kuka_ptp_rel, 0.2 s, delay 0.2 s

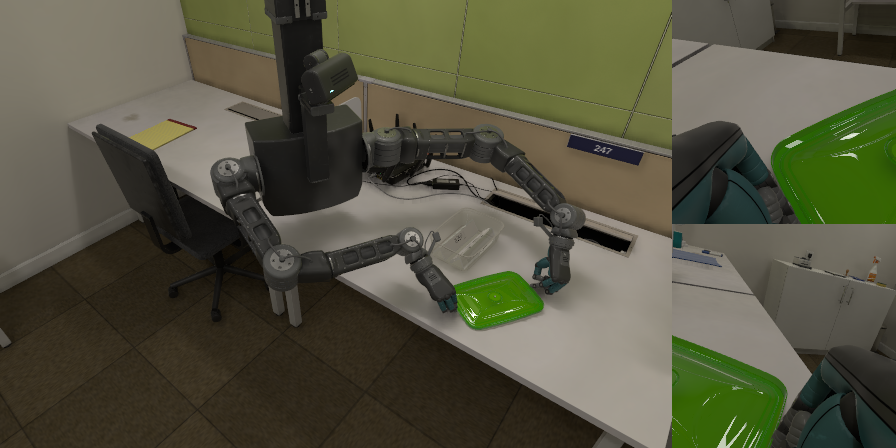R joints 69 -7 -90 85 18 -76 105, 498 250 12, 20 36 -91, 98 -4 19, 0, tips 21 44 80, 16 54 126, 6 44 74, -10 41 66. L joints 84 80 -97 77 -56 56 160, 526 505 14, -20 -36 -91, -97 22 13, 0, tips 21 -44 80, 19 -39 120, 6 -43 75, -10 -40 66. Torso joints 165. Base. Camera 1170 -304 955, -75 25 -61, 34 94 -4

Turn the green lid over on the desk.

R: PTP_REL {A1 4.10, A2 -0.17, A3 -0.43, A4 -6.20, A5 17.45, A6 4.04, A7 -3.79}
R: SET_index({index_x -0.1, index_y -1.1, index_z -0.4})
L: PTP_REL {A1 1.23, A2 -5.36, A3 -1.24, A4 -6.63, A5 -1.71, A6 7.55, A7 2.73}
